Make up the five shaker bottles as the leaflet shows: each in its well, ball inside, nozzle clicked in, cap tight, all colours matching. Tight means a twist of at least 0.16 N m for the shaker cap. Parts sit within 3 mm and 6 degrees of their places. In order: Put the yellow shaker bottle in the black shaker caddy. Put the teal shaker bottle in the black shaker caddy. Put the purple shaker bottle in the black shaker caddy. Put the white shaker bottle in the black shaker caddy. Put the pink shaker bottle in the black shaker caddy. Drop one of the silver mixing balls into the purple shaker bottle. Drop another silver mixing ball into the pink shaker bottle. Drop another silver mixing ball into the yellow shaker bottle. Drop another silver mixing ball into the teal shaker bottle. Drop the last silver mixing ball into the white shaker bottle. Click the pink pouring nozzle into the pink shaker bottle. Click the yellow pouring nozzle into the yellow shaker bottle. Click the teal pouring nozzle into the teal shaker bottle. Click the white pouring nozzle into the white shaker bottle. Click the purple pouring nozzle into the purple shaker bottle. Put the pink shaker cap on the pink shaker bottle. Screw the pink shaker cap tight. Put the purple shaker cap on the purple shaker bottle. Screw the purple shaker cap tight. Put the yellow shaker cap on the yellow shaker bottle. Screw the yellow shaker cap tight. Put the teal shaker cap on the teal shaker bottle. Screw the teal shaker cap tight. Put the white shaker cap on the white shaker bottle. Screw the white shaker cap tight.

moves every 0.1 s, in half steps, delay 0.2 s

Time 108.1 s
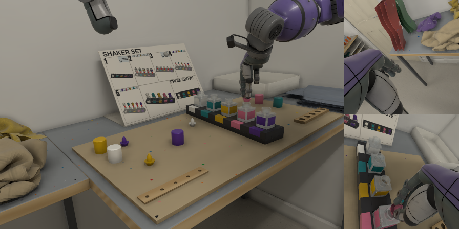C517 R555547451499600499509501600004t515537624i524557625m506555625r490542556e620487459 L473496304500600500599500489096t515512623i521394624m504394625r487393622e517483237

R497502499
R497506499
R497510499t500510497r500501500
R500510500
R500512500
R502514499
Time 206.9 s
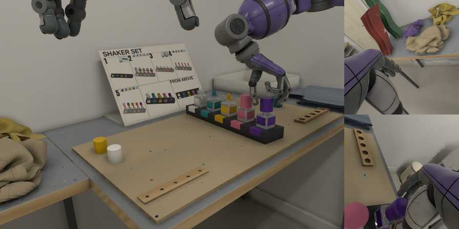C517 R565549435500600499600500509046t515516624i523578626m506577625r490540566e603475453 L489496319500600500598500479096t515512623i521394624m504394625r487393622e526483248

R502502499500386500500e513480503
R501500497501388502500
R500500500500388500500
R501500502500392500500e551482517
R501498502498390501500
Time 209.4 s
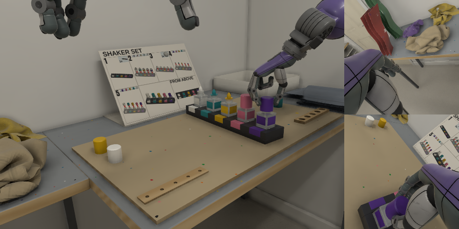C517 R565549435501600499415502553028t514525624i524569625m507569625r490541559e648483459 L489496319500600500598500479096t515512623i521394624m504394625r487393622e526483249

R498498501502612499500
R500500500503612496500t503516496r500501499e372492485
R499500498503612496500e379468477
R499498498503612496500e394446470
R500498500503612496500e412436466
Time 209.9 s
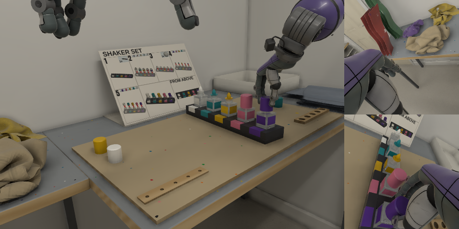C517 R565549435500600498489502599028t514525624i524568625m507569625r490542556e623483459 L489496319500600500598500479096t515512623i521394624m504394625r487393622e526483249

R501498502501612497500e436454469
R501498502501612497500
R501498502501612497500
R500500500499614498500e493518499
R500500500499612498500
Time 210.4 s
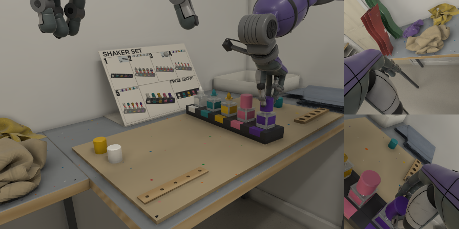C517 R565549435500600500577500564028t514525624i524568625m507569625r490543556e603473453 L489496319500600500598500479096t515512623i521394624m504394625r487393622e526483249

R500500500499610498500
R500502500500612500500
R500502500500612500500t504516496e542508517
R501500502500612500500
R501500502500612500500
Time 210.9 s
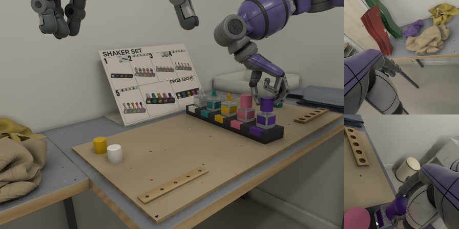C517 R565549435500600500592500460028t514525624i524568625m507569625r490543556e608478455 L489496319500600500598500479096t515512623i521394624m504394625r487393622e526483248

R501500502500614500500
R501500502500612500500
R501500502500610500500
R501500502501610502500
R501500502501612502500t503515497m499493498
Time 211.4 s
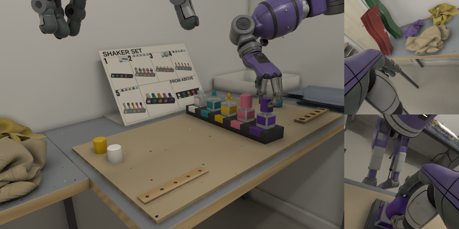C517 R565549435502600500516500401028t515525624i524568625m507569625r490543556e628480460 L489496319500600500598500479096t515512623i521394624m504394625r487393622e526483248

R501500502501610502500t501507499i499496499m500497499
R499500503501610502500t500499500i500501500m501500500
R498500501500580504500m501501500
R500500500500540504500t500498500i500502500m500502500
R500500500t500498500i500502500m500502500
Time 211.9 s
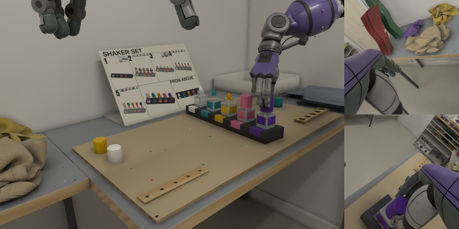C517 R565549435502600500428501431031t515524624i524570625m507570625r490543556e651481459 L489496319500600500598500479096t515512623i521394624m504394625r487393622e526483248

Rt500496500i500504500m500504500
Rt500495500i500506500m500505500r500498504
Rt501495500r500497506
Rm499503500r500497507
Rr500499506
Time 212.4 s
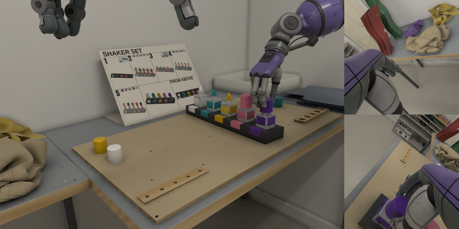C517 R565549435501600500422500438041t514519624i524575625m507575625r490541558e652481459 L489496319500600500598500479096t515512623i521394624m504394625r487393622e526483248

R500500500500480500500
R500500500500438500500r500501503
R497502499500404500500
R496500497498390501500
R496498497497388499500
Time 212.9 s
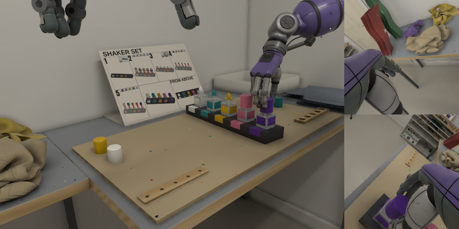C517 R565549436500600500442500419045t515517624i524577625m506577625r490540566e644482460 L489495319499600500598500479096t515512623i521394624m504394625r487393622e526483248

R499498498499388498500
R499498498500386500500
R500500500500388500500e405490485
R500500500500386500500
R500500500502388499500e420484477
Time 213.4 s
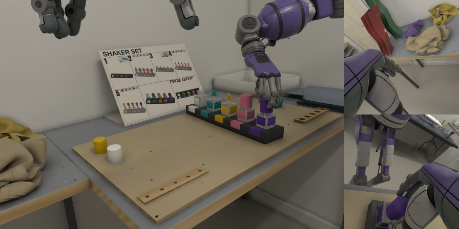C517 R565549435500600499537499407045t515517624i524577625m506577625r490540566e619482459 L489496319500600500598500479096t515512623i521394624m504394625r487393622e526483249

R499500498502388499500
R500500500502386499500
R500500500500386500500e460480482
R500500500501388502500e470470484
R500498500503390501500e476452483
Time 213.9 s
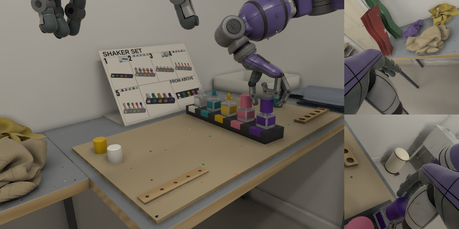C517 R565549435500600499598499481045t515517624i524577625m506577625r490540566e604478454 L489496319500600500598500479096t515512623i521394624m504394625r487393622e526483249

R500498500502390499500
R500498500500388500500e505466497
R502500499498392501500
R502500499500390500500
R502500499500390500500
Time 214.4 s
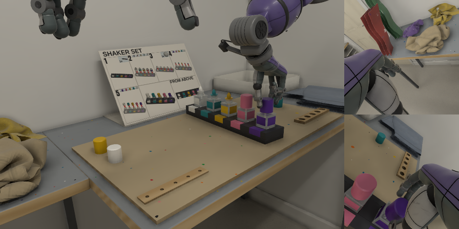C517 R565549435501600499576500565045t515517624i524577625m506577625r490540566e602471452 L489496319500600500598500479096t515512623i521394624m504394625r487393622e526483248

R501498502498390501500
R501498502498388501500e597512532
R502500499498390501500e624546534 Le498504501
R500502500499392503500e643556527
R500500504499390503500e653550511
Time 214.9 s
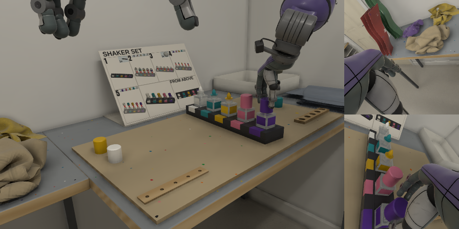C517 R565549435501600499476501597045t515517624i524577625m506577625r490540566e624471459 L489496319500600500598500479096t515512623i521394624m504394625r487393622e526483248

R500500504499388503500e649546495
R500500504499392503500t500505500i500495500m500496500
R502500504498404501500t500510500i500489500m500490500
R499498503498414501500t500511500i499488500m500489500
R497498504497442504500t500509500i499495500m500490500
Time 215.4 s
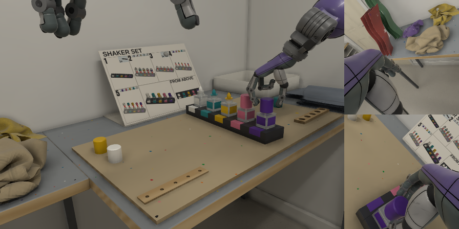C517 R565549435502600500410502543044t515518624i524576625m506576625r490540566e651480459 L489495319500600500598500479096t515512623i521394624m504394625r487393622e526483249

R497500504497476504500t499500500m500501500
R499500503t500508498i499496499m500499499r500500498
Rt500515496i499492498m500495497r500500497
R501500502499504498500t500518495i499491497m500492497
R500502500499530498500t500518495i499488497m500490497r500500497
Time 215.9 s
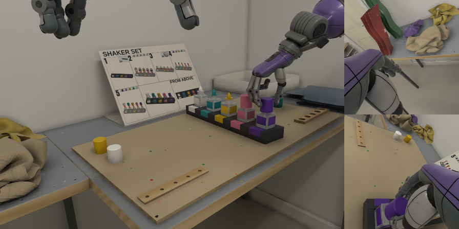C517 R565549435500600500400500502030t516524624i523569626m506569625r490540565e658482457 L489496319500600500598500479096t515512623i521394624m504394625r487393622e526484249

R500502500499564498500r500500497e480512505
R499500498500588500500
R499500498502598499500t503518495r500500497
R498500501502602499500
R498502501502606499500
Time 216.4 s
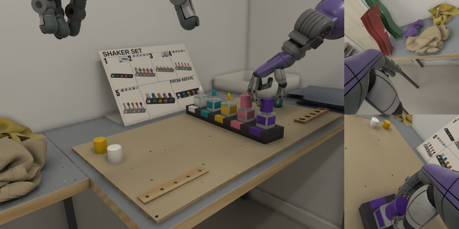C517 R565549435501600499412502547028t513525624i524567625m506568625r490540561e650483459 L489496319500600500598500479096t515512623i521394624m504394625r487393622e526484249

R499502498502606499500t504519495i498491497r500501497e368494499
R499502498504606498500
R500500500503604496500e384488482
R499502498500606496500t504519495r500501499e392464476
R500500500501606497500e401440467
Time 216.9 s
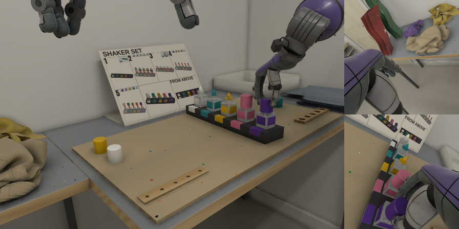C517 R565549435500600499484501599028t514525624i524567625m506568625r490541557e620482459 L489496319500600499598500479096t515512623i521394624m504394625r487393622e526483249

R500500500503604496500e425450470
R500500500501604497500e441464471
R500500500501604497500
R500500500501606497500e480506492
R500500500499606498500
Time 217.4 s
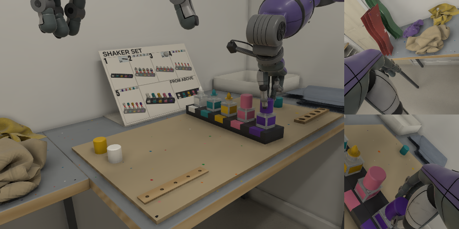C517 R565549435500600499570500572028t514525624i524567625m506568625r490542556e602473452 L489496319500600500598500479096t515512623i521394624m504394625r487393622e526483249

R498500501500596500500
R501500502500580500500e506506504
R500500500500570500500
R498500501500564500500
R501502502499564498500
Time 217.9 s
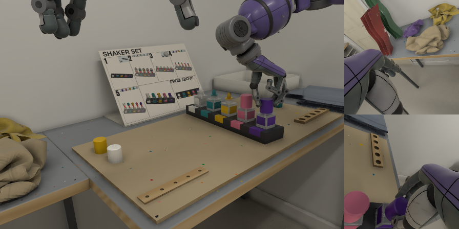C517 R565549435500600499600500496028t514525624i524567625m506568625r490542556e603475453 L489496319500600500598500479096t515512623i521394624m504394625r487393622e526483248

R501500502500564500500
R501500502502564499500
R501502502502564499500
R501502502500564500500t505519495i499490498r500501500
R503500501500564500500
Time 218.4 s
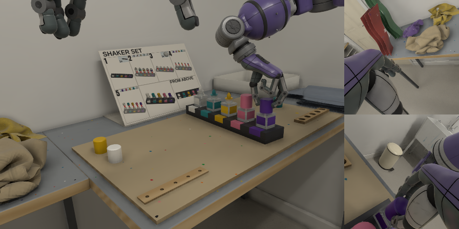C517 R565550435501600500581499441028t514525624i524567625m506568625r490542556e610478456 L489496319500600500598500479096t515512623i521394624m504394625r487393622e526483248

R503500501500564500500
R501502502500564500500
R501502502500550500500
hold
R500502500500506500500
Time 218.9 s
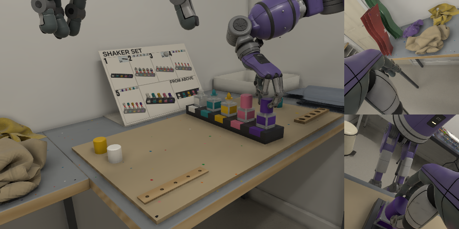C517 R565550435501600500536499407028t516525624i524568626m506568625r490543556e621480459 L489496319500600500598500479096t515512623i521394624m504394625r487393622e526483248

hold
hold
hold
R501500502t501510498i499495499m500496499
R500498500t499500500i500499500m500499500
Rt500499500i500501500m500501500
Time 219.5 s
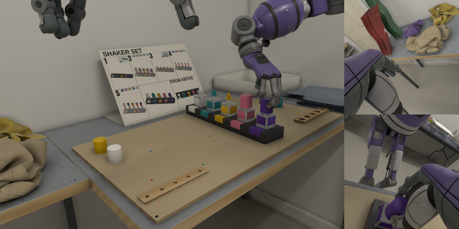C517 R565550435501600499530499405028t516525624i524568626m506568625r490543556e622480459 L489496319500600500598500479096t515512623i521394624m504394625r487393622e526483248

Rt500499500i500502500m500502500
Rt501499500i500502500m500502500
R500500500500492500500t501498500i500503500m500503500
R500500500499456503500t500493500i500508500m500507500r500498504
R500500500499416503500t499495500i499507500r500499505
R497500499500394500500t499496500r500499505
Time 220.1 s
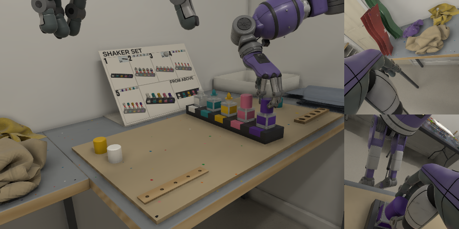C517 R565549435501600499535499406035t516521624i525572626m506572625r490543556e620480459 L489496319500600500598500479096t515512623i521394624m504394625r487393622e526483248

R497500499500388500500r500499505e428490478
R499500498500386500500i500500499r500499505
R500498500500390500500r500499504
R500498500500388500500e468484485
R500500500502390499500e474464484
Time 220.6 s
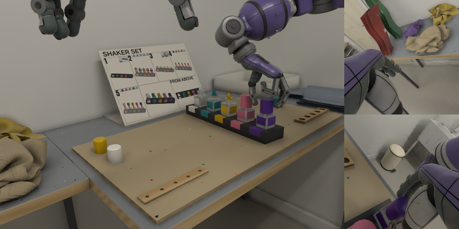C517 R565549435500600499597500474046t515516624i524577625m506577625r490541565e605478454 L489496319500600500598500479096t515512623i521394624m504394625r487393622e526483249

R502500499502388499500e485458487
R502498499500388500500
R502500499498392501500
R503500501498392501500e529476508
R503502501500392500500e544488516
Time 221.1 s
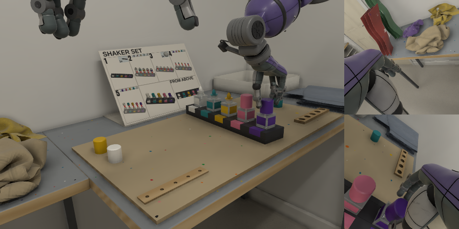C517 R565549435501600499574500568046t515516624i524577625m506577625r490540566e603470452 L489496319500600500598500479096t515512623i521394624m504394625r487393622e526483249

R501500502500390500500
R501500502498390501500
R500498500498392501500e609526531 Le500502500
R501500497499392503500e633552530 Le503496496
R500502500499390503500e647558516
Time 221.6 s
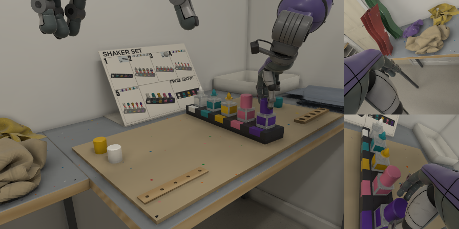C517 R565549435501600499484501599046t515516624i524577625m506577625r490540566e621470458 L489495319500600500598500479096t515512623i521394624m504394625r487393622e526484249

R501502502498390501500e648548502
R500500504498390501500t500503500i500498500m500497500
R500500504497400504500t500508500i500492500m500491500
R497500504497408504500t500512500i500489500m500488500
R497500504497430504500t500511500i500489500m500489500
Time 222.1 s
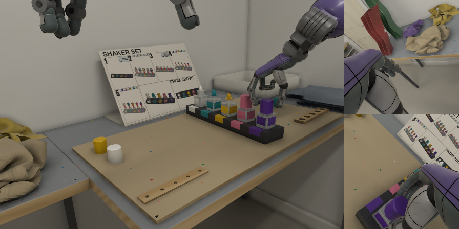C517 R565549435503600500414502550045t515517624i524577625m506577625r490540566e649480459 L489496319500600500598500479096t515512623i521394624m504394625r487393622e526483248

R497498504496464502500t500499500i500499500m500498500
Rt500506498i499499499m500498498
R500500500500500500500t500514496i499496498m500495497r500500497
Rt500517495i499494498m500494497
Rt500512497i499495499m500494498r500500497
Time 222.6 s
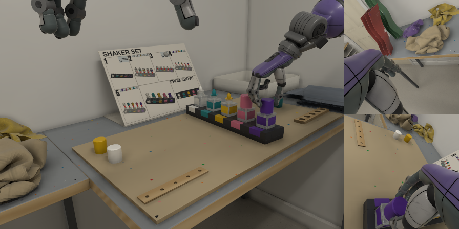C517 R565549435501600499400501502031t516523624i524570625m506568625r490540566e658481457 L489496319500600500598500479096t515512623i521394624m504394625r487393622e526483248

Rr500500497
Ri499494499
Rr500500497
R501502502500512500500
R501502502499540498500r500501497
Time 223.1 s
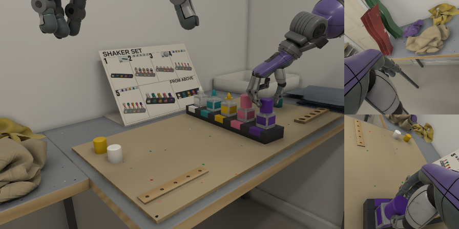C517 R565549435501600500400501503029t516525624i524570625m506568625r490540561e658481457 L489496319500600500598500479096t515512623i521394624m504394625r487393622e526483248

R500502500500562500500t500512498
R499500498502572499500t501513497i499493499m500493498r500501498
R500500500502574499500t502515496m500492497r500501498
R500502500500574500500t503516496i499492498m500491497
R500502500500574500500r500501499e417492508
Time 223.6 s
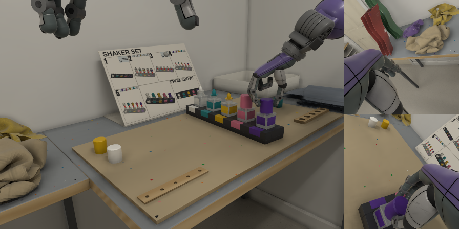C517 R565550435501600499411502545029t513525624i524569625m506568625r490542557e650481459 L489496319500600500598500479096t515512623i521394624m504394625r487393622e526483248

R500502500502574499500t506516496
R501502502502576499500t508516496
R501502502502576499500e411498497
R500500500502566499500t510516496
R497500499501546497500t512516496m499495498
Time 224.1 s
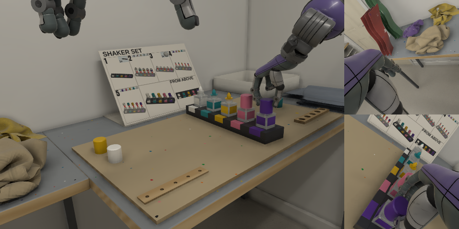C517 R565550435500600499457501590026t510526623i525568625m507565625r490543556e629480460 L489496319500600500598500479096t515512623i521394624m504394625r487393622e526483248

R497502499499532498500t509516496i498489498m499498500
R498504501500526500500t510515496i498488497
R498504501500526500500t510513497m500497499
R496504502500524500500
R494504501499534498500e468494494
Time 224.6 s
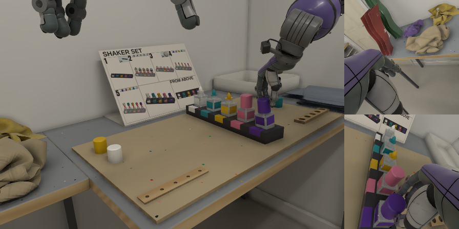C517 R566549435501600500491500600019t512530623i524568625m505560623r490543556e620481459 L489495319499600500598500479096t515512623i521394624m504394625r487393622e526483248

R494504501500552500500t510512497e448474486
R494504501500558500500t511512497i498490498e444464481
R494502501500546500500e459470485
R493504504500534500500t505513497m500498500e471480487
R493504504500528500500t505512497e480488492
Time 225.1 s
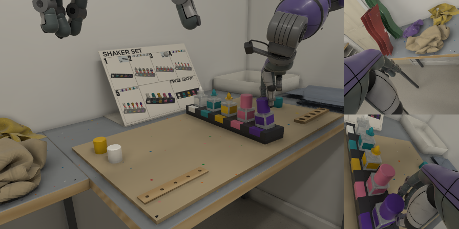C517 R566549435501600500528500596013t511533622i524565625m506558622r490543556e610476456 L489496319500600500598500479096t515512623i521394624m504394625r487393622e526483248

R493504504500526500500t506512497i499492498m500498500
R495506503498524501500m500498500
R495504503498520501500t508510498
Rt508508499i499493499m500500501
Rt509506500i499494499m500501501
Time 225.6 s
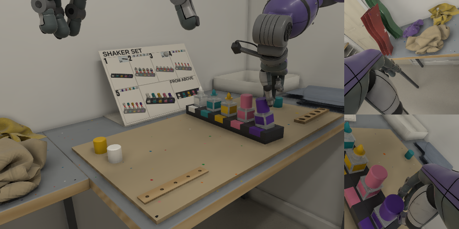C517 R566549435501600500549500587008t507536621i523564625m506555622r490543556e606475454 L489496319500600500598500479096t515512623i521394624m504394625r487393622e526483248

Rt509503500i500495499m500502501
Rt509501501i500496499m500502501
Rt508500501i500497499m500503501r500500501
Rt508493502i500503500m501509502r500499504e496490497
R495504503t507485502i500510500m501517502r500499505
Rt507482502i500513500m500518501r500497507
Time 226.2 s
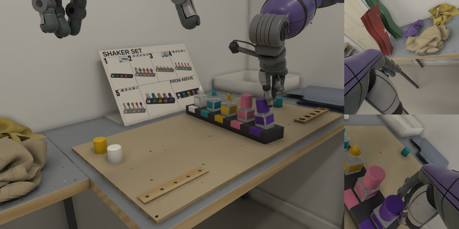C517 R566549435501600500552500585011t507535622i524564625m506558624r490543556e606474454 L489496319500600500598500479096t515512623i521394624m504394625r487393622e526483248

Rt508482502r500498507
Rt507489500r500499505
R500500500500484500500t503496500
R502500499500448500500t500501500
R502500499498416501500e542484513
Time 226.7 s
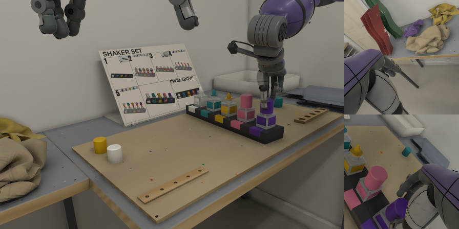C517 R565550435501600499552500585047t515515624i524577625m506577625r490540566e606473454 L489496319500600500598500479096t515512623i521394624m504394625r487393622e526483248

R502500499498404501500
R501500502498404501500
R500500500498404501500e601520523
R502500499498404501500e617534520
R503500501499404503500e631540511
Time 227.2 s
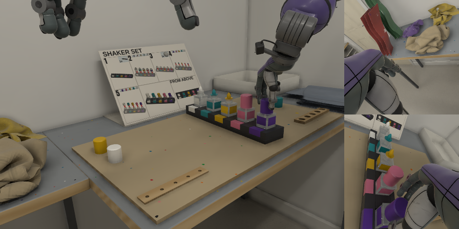C517 R565550435501600499478501598046t515516624i524577625m506577625r490540566e623472459 L489496319500600500598500479096t515512623i521394624m504394625r487393622e526483248

R501502502499402503500e634546500
R501500502499404503500
R502500504498406501500t500505500i500495500m500495500
R500498504498410501500t500511500i500490500m500490500
R499498503496422502500t500512500i500488500m500488500
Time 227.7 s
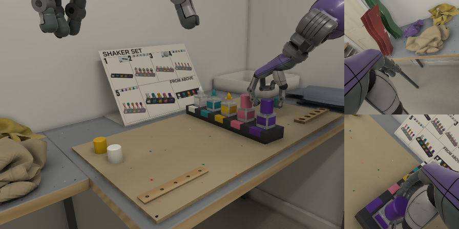C517 R565550435502600500411501546046t515516624i524577625m506577625r490540566e652480459 L489496319500600500598500479096t515512623i521394624m504394625r487393622e526483248

R499498503497452504500t500505500i500496500m500496500
R499498503t500503499i499499499m500501499r500500499
Rt500511497i499496498m500499498r500500497
Rt500516495i499492498m500495497
Rm500494498r500500497
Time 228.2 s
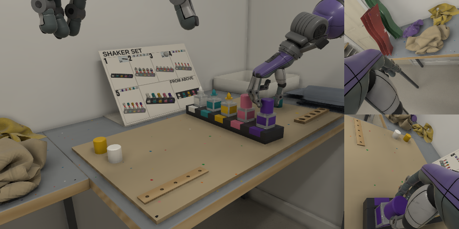C517 R565549435501600500400501503031t516524625i524571625m506569625r490540566e658481457 L489496319500600500598500479096t515512623i521394624m504394625r487393622e526483248

Rt500515496i498489498m500492498r500500497
hold
R500500500499504498500r500500497
R499502498499532498500t500516496r500501497
R499502498501564497500e472510507
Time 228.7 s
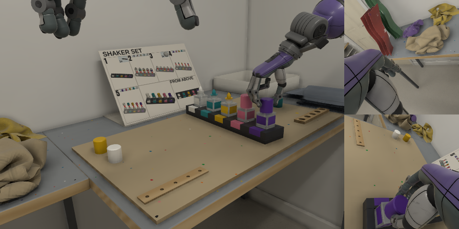C517 R565549435500600500400501504028t516526624i524570625m506568624r490540561e658481457 L489496319500600500598500479096t515512623i521394624m504394625r487393622e526483248

R499500498502586499500i499490498r500501497
R499500498502596499500
R497500499501600502500t508516496r500501498
R497500499502600499500
R499500498502600499500t513517496i498488497m500493498r500502499e375494500
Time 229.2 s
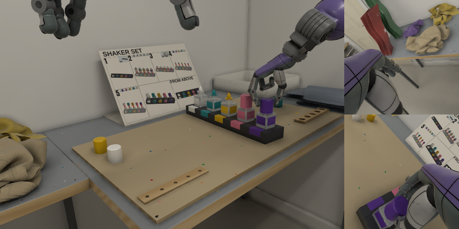C517 R565550435501600499422502562026t508527623i524569625m506567624r490541557e644483460 L489496319500600500598500479096t515512623i521394624m504394625r487393622e526483248

R499502498501598497500t511514497
R495502498501596497500i498488497e389500484
R494504496501598497500t506514497i498491498m500498500e395490478
R492504497501598497500i499493498m500498500e407468475
R493504499501598497500t508512497i499493498m500498500e416448470
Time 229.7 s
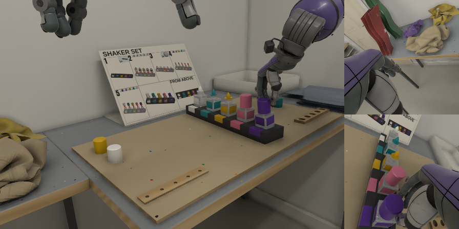C517 R566549435501600499498501600012t509534622i523563624m506559622r490544555e617482458 L489495319499600500598501479096t515512623i521394624m504394625r487393622e526483248

R493502499502572499500t510508498i499492498m500498500
R494500501502534499500t509503500i500494499m500499501e474480488
Rt509498502i500496500m500500501
Rt508495503i500497500m500502501
Rm500501501r500499501
